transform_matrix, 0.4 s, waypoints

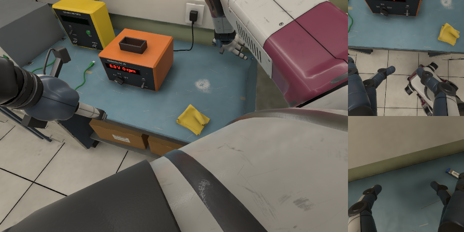R 660 -598 58, 42 -59 -69, -83 -55 -3, 105, tips 0 -63 145, 23 103 129, 0 60 147, -23 102 130. L 427 46 192, 30 -32 -90, -72 -69 1, 45, tips 0 32 145, 23 -103 129, 0 -31 147, -23 -100 131. Camera 125 -32 506, 52 -26 -82, -45 -89 0
right matrix: 0.366 -0.831 0.418 0.660 -0.589 -0.555 -0.588 -0.598 0.721 -0.031 -0.693 0.058; gripper: 0.105; thumb: 0.000 -0.063 0.145; index: 0.023 0.103 0.129; middle: 0.000 0.060 0.147; ring: -0.023 0.102 0.130
left matrix: 0.625 -0.723 0.295 0.427 -0.649 -0.691 -0.319 0.046 0.435 0.008 -0.900 0.192; gripper: 0.045; thumb: 0.000 0.032 0.145; index: 0.023 -0.103 0.129; middle: 0.000 -0.031 0.147; ring: -0.023 -0.100 0.131

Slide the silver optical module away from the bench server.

right matrix: 0.388 -0.735 0.556 0.652 -0.467 -0.677 -0.569 -0.642 0.795 -0.039 -0.606 0.048; gripper: 0.078; thumb: 0.000 -0.052 0.145; index: 0.023 0.102 0.130; middle: 0.000 0.041 0.143
left matrix: 0.625 -0.723 0.295 0.427 -0.649 -0.691 -0.319 0.046 0.434 0.007 -0.901 0.192; index: 0.023 -0.102 0.130; ring: -0.023 -0.103 0.128
